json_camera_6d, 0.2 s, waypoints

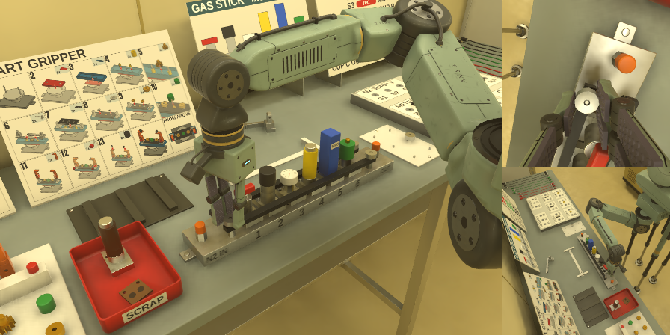R -36 81 703, 4 84 55, -79 -31 53, 22. Base. Camera 526, -4 -84 -55
{"arm": {"position": [-0.036, 0.081, 0.703], "rotation": [-0.612, 0.453, -0.648, -0.789, -0.307, 0.531], "gripper": 0.022}, "base": [0.000, 0.000, 0.000]}

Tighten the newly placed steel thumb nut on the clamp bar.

{"arm": {"position": [-0.038, 0.080, 0.703], "rotation": [-0.247, 0.535, -0.808, -0.968, -0.106, 0.226], "gripper": 0.037}, "base": [0.000, 0.000, 0.000]}
